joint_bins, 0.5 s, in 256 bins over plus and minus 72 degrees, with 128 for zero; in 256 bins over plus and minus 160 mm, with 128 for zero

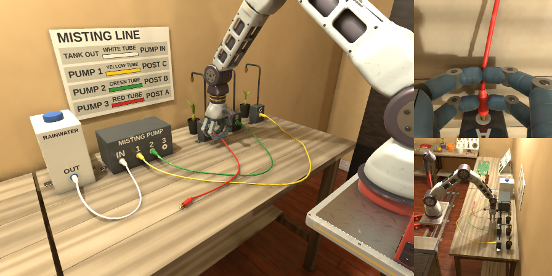R joints -5 43 99 -1 35 -85, 880 48 34, 4 0 -100, 0 100 0, 0, tips 19 -7 131, 18 6 131, -18 11 130, -18 -12 130. Torso joints 380. Base. Camera 205 622 443, 72 -56 -42, -62 -78 -2

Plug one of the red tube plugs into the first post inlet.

128 129 126 128 129 128 0 128 128 128 128 128 128 128 128 128 128 128 128 128 128 128 128
